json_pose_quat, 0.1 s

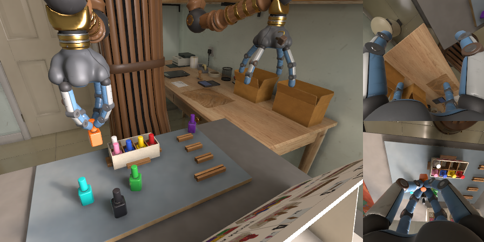R 517 -426 185, 0 -1 -100, 77 64 0, 11, tips 0 -15 179, 15 0 179, 0 16 178, -16 0 179. L 599 222 218, 0 -1 -100, 0 -100 1, 195, tips 0 110 179, 110 0 179, 0 -110 179, -110 0 179. Camera 1020 -528 445, -68 54 -49, 61 79 2
{"right": {"position": [0.517, -0.426, 0.185], "rotation": [0.002, 0.426, 0.905, -0.003], "gripper": 0.011, "thumb": [0.000, -0.015, 0.179], "index": [0.015, 0.000, 0.179], "middle": [0.000, 0.016, 0.178], "ring": [-0.016, 0.000, 0.179]}, "left": {"position": [0.599, 0.222, 0.218], "rotation": [0.003, 1.000, -0.001, 0.002], "gripper": 0.195, "thumb": [0.000, 0.110, 0.179], "index": [0.110, 0.000, 0.179], "middle": [0.000, -0.110, 0.179], "ring": [-0.110, 0.000, 0.179]}}

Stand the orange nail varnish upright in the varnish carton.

{"right": {"position": [0.509, -0.396, 0.185], "rotation": [0.001, 0.441, 0.897, -0.003], "gripper": 0.000, "thumb": [0.000, -0.005, 0.174], "index": [-0.001, 0.000, 0.170], "middle": [0.000, 0.001, 0.170], "ring": [-0.001, 0.000, 0.171]}}
